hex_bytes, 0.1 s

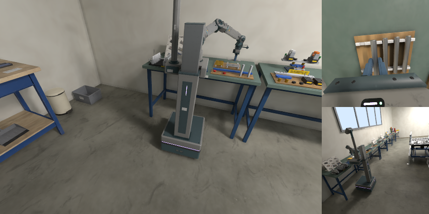R 859 497 1694, 0 100 0, -39 0 -92, 15. Base. Camera 569, 0 57 82, 100 0 0

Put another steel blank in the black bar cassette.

7CF80F6BB800800800FF1800800800
